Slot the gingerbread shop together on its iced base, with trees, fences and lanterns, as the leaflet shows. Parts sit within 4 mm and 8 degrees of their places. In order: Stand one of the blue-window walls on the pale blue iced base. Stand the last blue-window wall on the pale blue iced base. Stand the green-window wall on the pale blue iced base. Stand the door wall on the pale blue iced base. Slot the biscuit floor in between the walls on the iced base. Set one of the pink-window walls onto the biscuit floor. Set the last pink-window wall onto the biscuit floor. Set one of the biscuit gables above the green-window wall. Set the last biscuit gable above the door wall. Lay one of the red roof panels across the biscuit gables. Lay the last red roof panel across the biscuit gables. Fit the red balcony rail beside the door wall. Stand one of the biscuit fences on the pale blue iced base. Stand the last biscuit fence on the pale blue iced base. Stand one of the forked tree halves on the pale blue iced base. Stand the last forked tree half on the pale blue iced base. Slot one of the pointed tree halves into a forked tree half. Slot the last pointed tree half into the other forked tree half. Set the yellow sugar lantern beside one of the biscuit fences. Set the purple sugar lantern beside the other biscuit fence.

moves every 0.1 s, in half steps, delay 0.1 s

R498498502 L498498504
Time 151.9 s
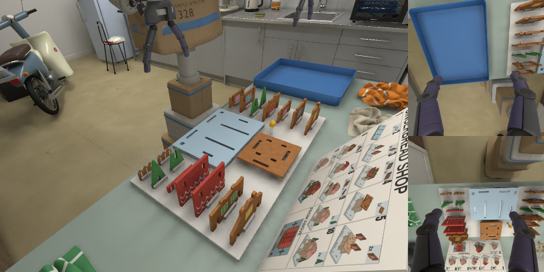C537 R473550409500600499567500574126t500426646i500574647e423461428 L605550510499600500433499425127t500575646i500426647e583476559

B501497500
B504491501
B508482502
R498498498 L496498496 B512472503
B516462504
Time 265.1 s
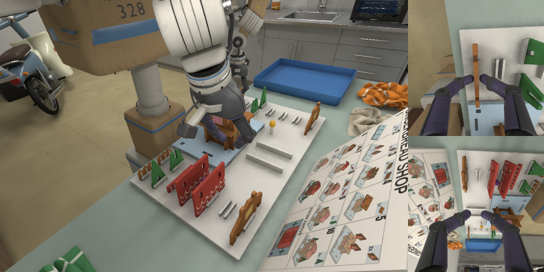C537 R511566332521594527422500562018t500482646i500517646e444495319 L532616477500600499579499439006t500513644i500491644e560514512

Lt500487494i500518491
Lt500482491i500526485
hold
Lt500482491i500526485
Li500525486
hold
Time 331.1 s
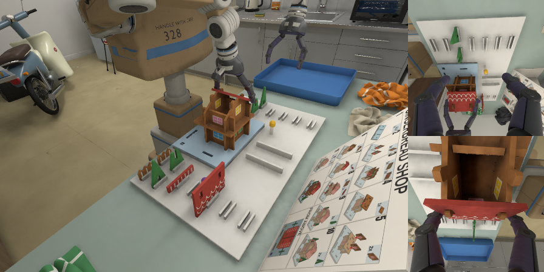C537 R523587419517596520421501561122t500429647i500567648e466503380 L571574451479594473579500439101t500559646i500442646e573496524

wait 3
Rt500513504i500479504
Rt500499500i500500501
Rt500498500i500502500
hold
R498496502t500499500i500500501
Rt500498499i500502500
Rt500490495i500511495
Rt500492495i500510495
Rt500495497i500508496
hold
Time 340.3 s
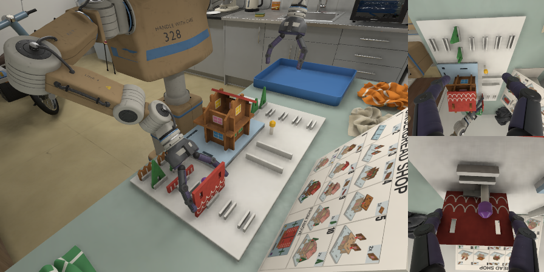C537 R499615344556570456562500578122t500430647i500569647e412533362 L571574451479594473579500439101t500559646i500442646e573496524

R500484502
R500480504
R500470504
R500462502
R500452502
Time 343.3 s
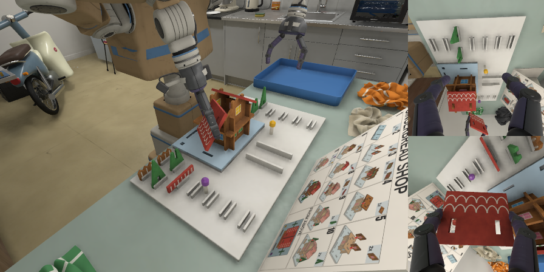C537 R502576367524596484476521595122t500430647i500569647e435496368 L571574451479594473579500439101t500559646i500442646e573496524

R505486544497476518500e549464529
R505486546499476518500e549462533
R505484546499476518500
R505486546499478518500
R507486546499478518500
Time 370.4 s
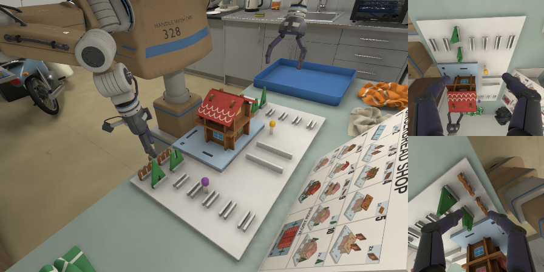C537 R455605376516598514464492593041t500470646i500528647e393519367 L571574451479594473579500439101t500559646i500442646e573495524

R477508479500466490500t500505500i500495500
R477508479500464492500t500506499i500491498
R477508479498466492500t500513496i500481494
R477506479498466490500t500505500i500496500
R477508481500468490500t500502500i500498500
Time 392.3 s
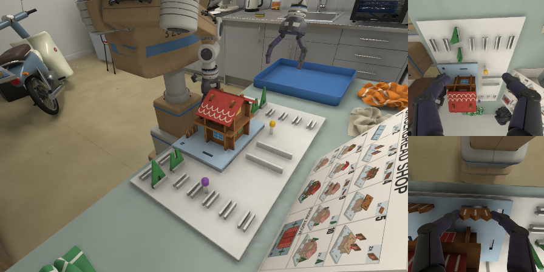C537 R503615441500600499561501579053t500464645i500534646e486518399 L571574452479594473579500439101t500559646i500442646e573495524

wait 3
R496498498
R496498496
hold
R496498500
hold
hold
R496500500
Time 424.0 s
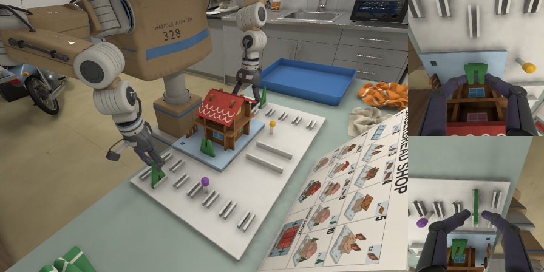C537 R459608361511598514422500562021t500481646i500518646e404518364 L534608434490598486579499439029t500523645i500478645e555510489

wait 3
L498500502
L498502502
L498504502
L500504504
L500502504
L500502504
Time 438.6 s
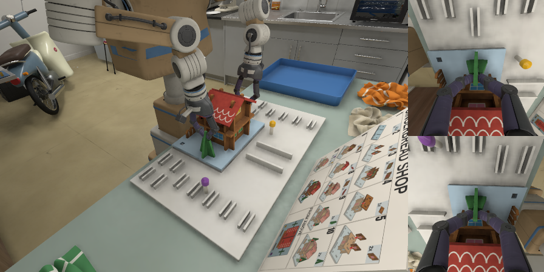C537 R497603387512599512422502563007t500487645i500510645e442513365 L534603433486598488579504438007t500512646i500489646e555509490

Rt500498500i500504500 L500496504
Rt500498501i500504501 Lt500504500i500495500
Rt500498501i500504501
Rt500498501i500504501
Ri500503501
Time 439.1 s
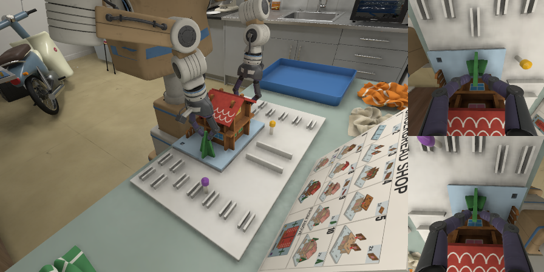C537 R497603387512599512422501563017t500482646i500516646e442513365 L534603433486598488579504438021t500519646i500482646e555508490

Rt500499500
hold
Rt500499500
hold
R500496502
R498492500 L500492504
R496486498t500499500i500501500 L502486508t500501500i500499500
R494478496 L506476512
R492470492t500498500i500502500 L510470512t500502500i500498500
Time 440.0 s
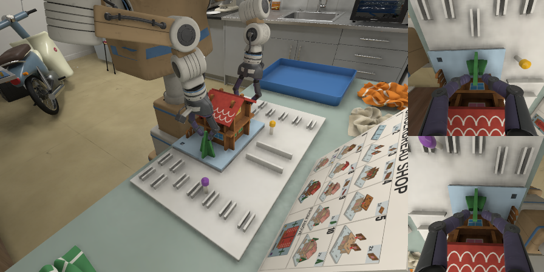C537 R497602386512599512422501563021t500481646i500518646e441512365 L534602434486598488579503438022t500519646i500481646e556507491

R491470482 L522470507498500500500
R491476470502500500500t500498500i500503500 L534478499496500502500t500503500i500497500
R495486452i500502500e490490500 L552490489492500502500
R498496438t500498500i500503500 L563500478488500502500t500503500i500497500
R500504430500498500500 L567510470488500502500
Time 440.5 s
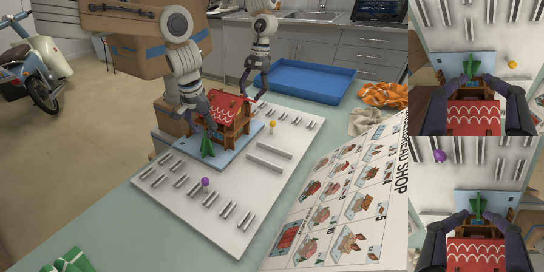C537 R495597378512598513422501563026t500478646i500521646e437509364 L543597433485598484579502438028t500523646i500478647e559506495

R500512428t500498500i500502500 L561520464488500504500t500502500i500498500
R498518430500498500500 L549528459490498504500
R500524436t500498500i500502500 L537534457490498504500t500501500i500498500
R500528442500500500500 L527536461490500504500i500499500
R501530448 L521536467492500504500
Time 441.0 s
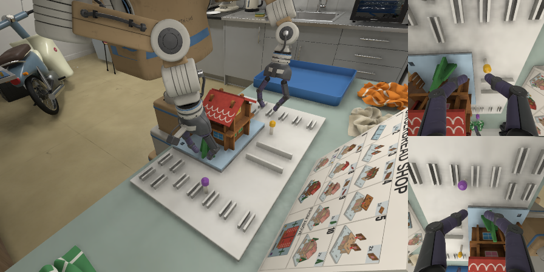C537 R495602359512598515421500562031t500476646i500524647e439513364 L556604422481595476579500438033t500525646i500476647e557517490

R501530458t500499500 L511534478494500502500
R499530466 L500532486
R499528480 L494526494
R500526492 L494520496
R500524502 L494518500
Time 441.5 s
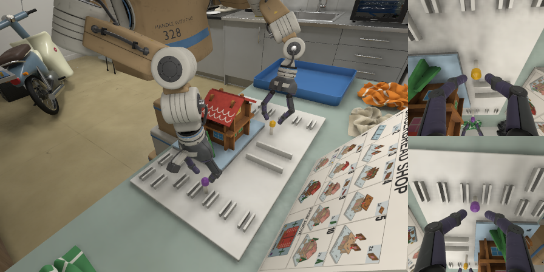C537 R495610350511598515422500562033t500474646i500525647e444518365 L558613416479594474578500438034t500525646i500475647e551526485

R500520504 L496514502
R500516506 L496510504
R500512506 L498504504
R500508506 L498500504
hold
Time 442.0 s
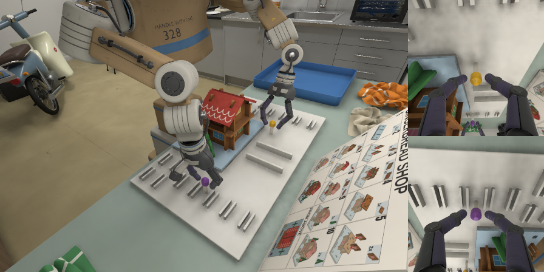C537 R496616350512598515422500562033t500474646i500525647e445521365 L557616415479594473579500438034t500525646i500475647e550528484

hold
hold
hold
R498498504
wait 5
L496496510
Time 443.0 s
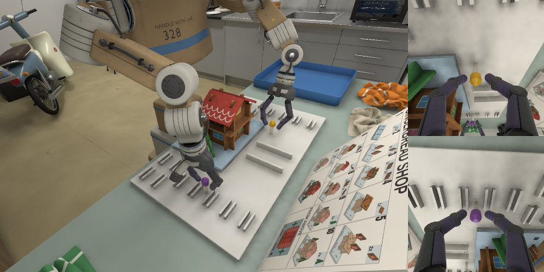C537 R496616350512598515422500562033t500474646i500525647e445521365 L557616415479594473579500438034t500525646i500475647e550528484

hold
hold
hold
R498492502t500501500i500499500 L498492506t500499500i500502500
R500490502t500501500 L500490508t500499500i500501500
R500490504t500504499i500494498 L500490510t500496499i500507498
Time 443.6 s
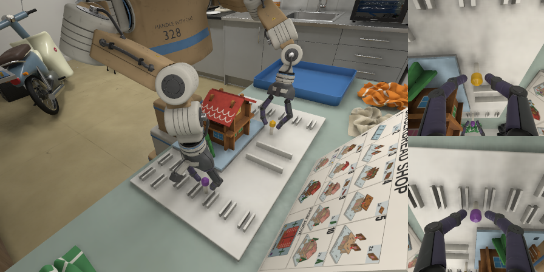C537 R496616350512598515422500562033t500475646i500524647e445521365 L557616416479594473579500438033t500525646i500476647e551527485

Rt500501500i500499500 L500492508t500500501i500501500
R498494504t500505499i500493498 Lt500496499i500506498
Rt500499501i500502501 L498496506t500500501i500498501
Rt500503499i500495499
Rt500499500i500502501 Lt500500501i500499501
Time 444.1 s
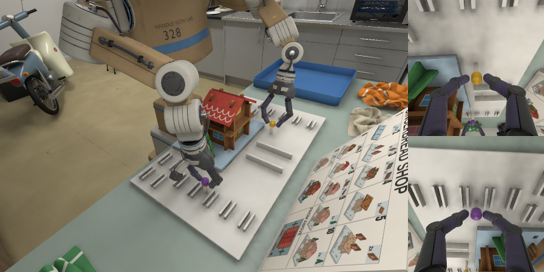C537 R496615350512598515422500562026t500478646i500520646e445520365 L557615416479594473579500438026t500522646i500480646e552526486

Rt500503499i500496499 Lt500499500
Rt500503501i500498501 Lt500494499i500505500
Ri500497501
Rt500503501i500497501 Lt500495500i500505500
Rt500505500i500496500 Lt500496500i500505500
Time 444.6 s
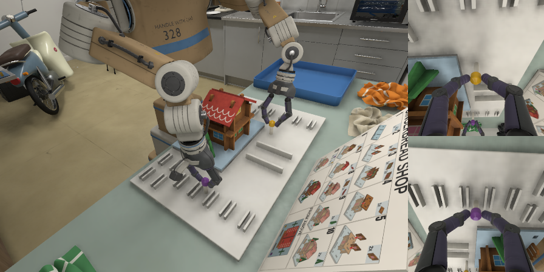C537 R496615350512598515422500562019t500481646i500518647e445520365 L558615416479594473579500438020t500518646i500482647e552526486

Rt500504499i500494498 Lt500496499i500507498
Rt500512495i500482492 Lt500487494i500520491
Rt500520490i500470484 Lt500479489i500531483
Rt500522489i500467482 Lt500478489i500532482
Rt500522489i500467482 Lt500478489i500533482
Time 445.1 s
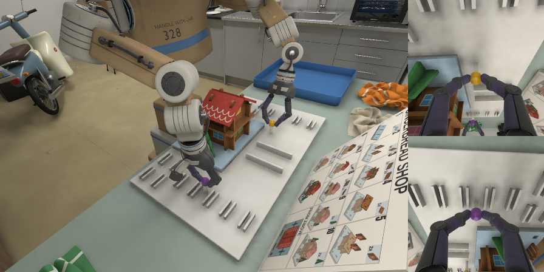C537 R496615350512598515422500562015t500484645i500516646e445520365 L558615416479594473579500438015t500515645i500484646e552527486

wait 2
R498492502 L498492506
R498486502 L498488506
R498478504 L498480506
R498474506 L498474510
R492470514 L501470522
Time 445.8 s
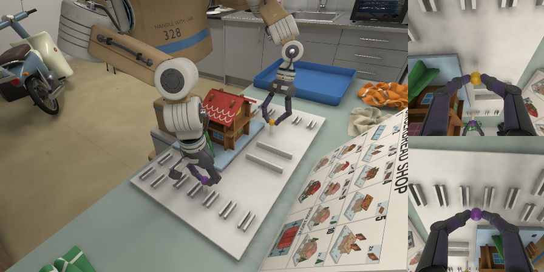C537 R496612350512598514422500562015t500484645i500516646e444518365 L558612416480594473579499438015t500515645i500484646e553524487

R485470526 L501472536502500502500
R475474543 L500478554
R468480555498500500500 L496484568504500504500
R462486565e456488491 L486486572e543470553
R462490569 L474490571
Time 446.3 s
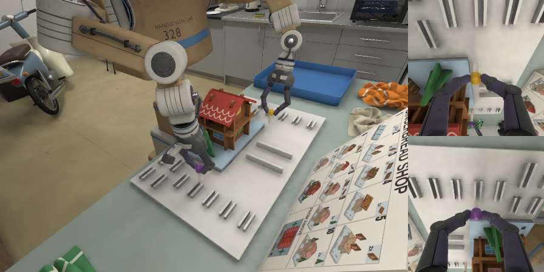C537 R491607359512598513422501562015t500485645i500516646e433515363 L557607428478594475579501438015t500515645i500484646e565515498

R460494567 L462494567502500502500
R460496567 L454494565
R462496569 L448494561
R464498569 L446496558
R464500571 L439496552
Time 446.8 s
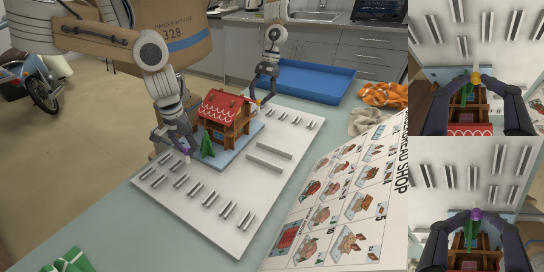C537 R481606376512598513422502562015t500485645i500516646e423515362 L547606444478594475579502439015t500515645i500484646e572512510

R464500571 L435498546
R472500565 L431498538e498494498
R482500561 L429498532
R492502558e526498501 L431500524
R497502552 L436502516
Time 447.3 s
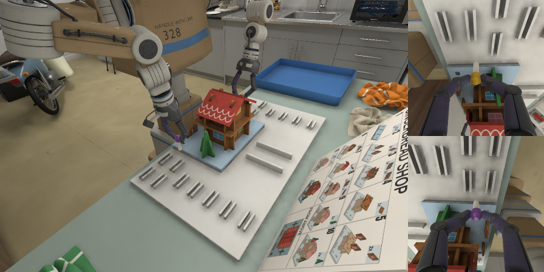C537 R474607392512598513422501562015t500485645i500516646e424516362 L530606454478594475579502439015t500515645i500484646e572511509

R501504546 L442504506
R503506540 L448504495
R503506530502500500500 L454504491
R501506518 L462504491
R500504508 L474506495
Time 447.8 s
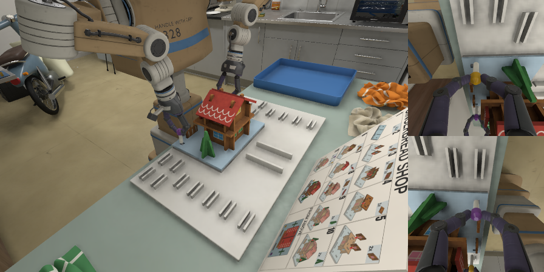C537 R475609402512598514422501562015t500485645i500516646e430517362 L516608453478594476579503438015t500515645i500484646e567513501

R500502504 L484506496
L492506500
L498504502
hold
hold
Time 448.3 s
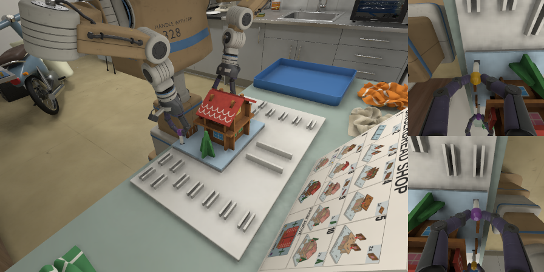C537 R475610402512598514422500562015t500485645i500516646e430518362 L513609452478594476579503438015t500515645i500484646e565515499

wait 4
L500498502
L500498500
L500498500
hold
L500498502
hold
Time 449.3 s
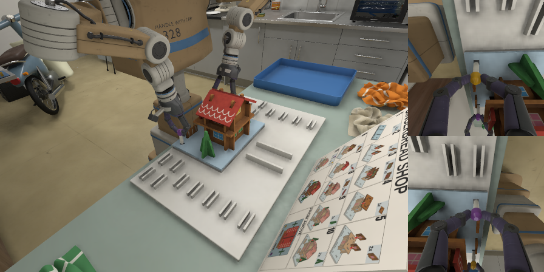C537 R475610402512598514422500562015t500485645i500516646e430518362 L513610452478594476579503438015t500515645i500484646e565515499

hold
R498498502
R498500502 L500500504
L500502504
R500500502 L500502502
R500502502 L500502502
R500502504 L500502502
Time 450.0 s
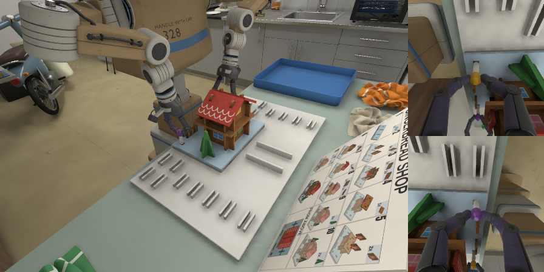C537 R474611402512598514422500562015t500485645i500516646e430518362 L513610452478594476579503438015t500515645i500484646e565516499

R500502504 L500502504
L500502504
R500500502 L500502502
R500502502 L500502502
L498502502
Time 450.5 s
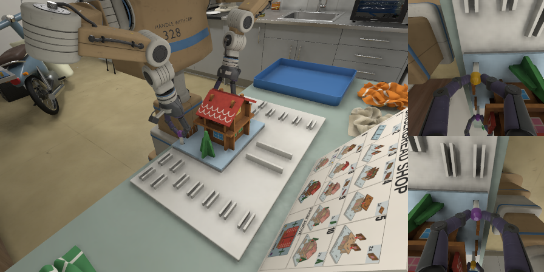C537 R475612402512598514422500562015t500485645i500516646e430519362 L514612452478594476579503438015t500515645i500484646e565517499

R498502504 L500502504
R498502504 L500502504
R500502504 L500502504
L498500502
hold
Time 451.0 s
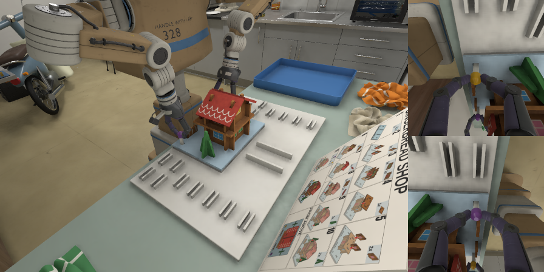C537 R475613402512598514422500562015t500485645i500516646e431520362 L514612452478594476579503438015t500515645i500484646e566517499

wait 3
Rt500517493i500473488 Lt500483493i500526488
Rt500511496i500481493 Lt500488496i500518493
Rt500504499i500493498 Lt500496499i500507498
Rt500499500i500501500 Lt500501500i500499500
Rt500497500i500503500 Lt500503499i500497500
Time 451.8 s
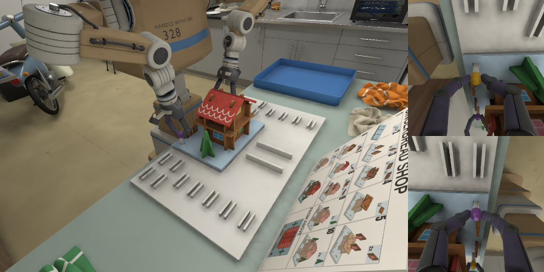C537 R475613402512598514422500562016t500483646i500516646e431519362 L514612452478594475579503438017t500516646i500483646e565517499

hold
hold
Li500499500
Rt500499500i500501500 Lt500501501
Rt500494500i500506500 Lt500507501i500493500
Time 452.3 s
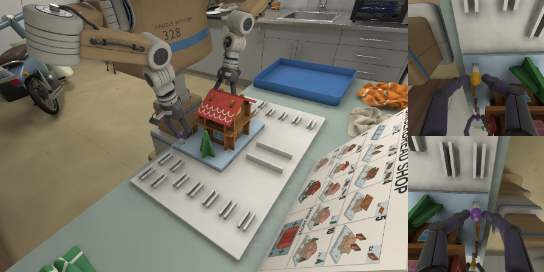C537 R475613402512598514422500562022t500481646i500519646e431520362 L514613452478594476579503438022t500519645i500481646e565518499

Rt500492500i500507500 Lt500508501
Li500494500
Ri500504500
hold
hold
hold
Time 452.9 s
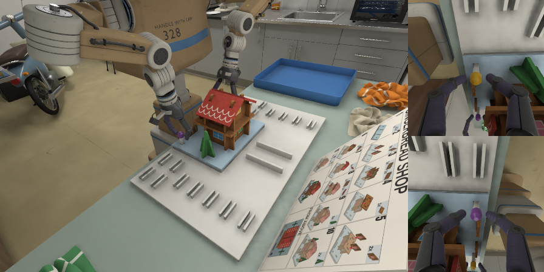C537 R475613402512598514422500562037t500473646i500527646e431520362 L514613452478594476579503438037t500527646i500474646e565518499

R498492500 L500492504
R496484498t500499500i500501500 L502484506t500502500i500498500
R494474496 L504474510
R492466494t500498500i500502500 L508466514t500502500i500497500
R490460490t500498500 L514460518e509464520
R488456484t500497500i500503500 L519456521t500503500i500497500
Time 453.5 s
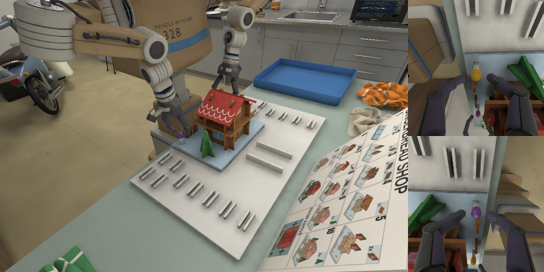C537 R473608400512598514422501562040t500471646i500528646e426516362 L515607454478594475579503438041t500529646i500472646e567512502

R485452470 L529452531502500498500
R481452461t500497500i500504500 L539452539t500503500i500497500
R477448453 L547450545502500496500t500502500
R475448449t500496500i500504500 L549450549502500496500t500503500i500497500
R474446445498500502500 L551448549502500496500
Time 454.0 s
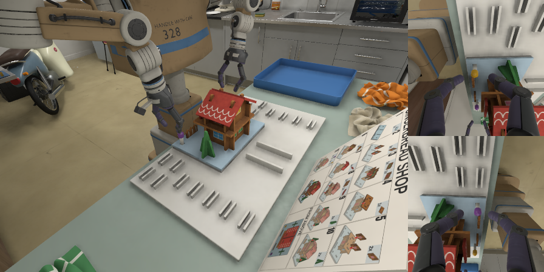C537 R469596391512598514422501562048t500468646i500532646e412511363 L524596462480595476579501439048t500532646i500468646e572502516

R472446445t500496500i500503500 L551448547504500498500t500504500i500496500
R474446445e462476513 L551450547504500496500
R474446445t500497500i500503500 L551450547t500503500i500496500e502464570
R476448447 L549452547504500496500t500502500
R477454453t500498500i500503500e484476510 L545456543t500502500
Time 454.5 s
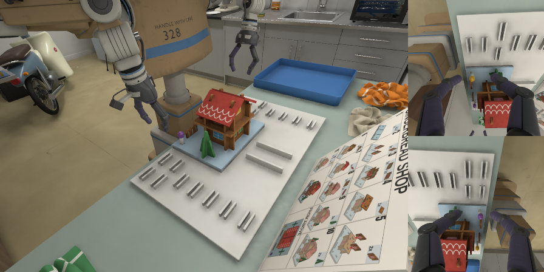C537 R462582376512598514422501562056t500463646i500536646e401507366 L538583474483596477579500439057t500537646i500464646e575492535

R481466467 L533468533
R487474478 L523476523502500498500
R494486490 L510486512
hold
hold
